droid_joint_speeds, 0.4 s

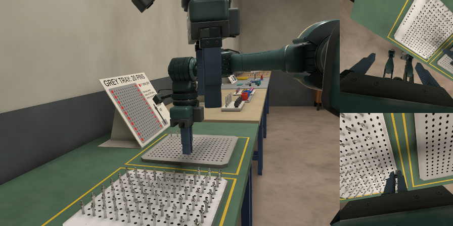R joints 88 43 -89 110 -92 90 -94, 429 -160 85, 0 0 -100, -33 -95 0, 7. L joints 112 36 -84 105 -67 103 -108, 397 126 268, 0 0 -100, 0 -100 0, 110. Torso joints 376. Base. Camera 436 520 319, 5 -98 -19, -100 -4 -7

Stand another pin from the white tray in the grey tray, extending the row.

[0.00, 0.58, 0.02, 0.10, 0.01, 0.00, -0.48, 1.00, -0.02, 0.01, -0.01, 0.02, -0.02, -0.02, 0.00, 0.00, 0.011, 0.000, 0.000, 0.000]
